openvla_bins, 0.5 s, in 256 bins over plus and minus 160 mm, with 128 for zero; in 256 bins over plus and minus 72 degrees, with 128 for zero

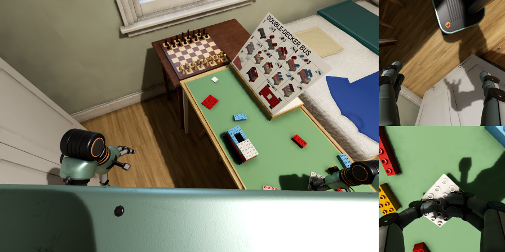R 546 246 724, 0 46 89, -94 30 -15, 14, tips 0 -16 130, 12 15 130, -12 15 130. L -253 153 619, 0 46 89, -38 82 -43, 126, tips 0 75 145, 12 -74 147, -12 -74 147. Base. Camera 817, 0 -46 -89

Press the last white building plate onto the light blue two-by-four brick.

83 92 125 128 145 163 0 128 128 128 128 128 128 128 128 128 128 128 128 128 128 128 255 128 128 128 128 128 128 128 128 128 128 128 128
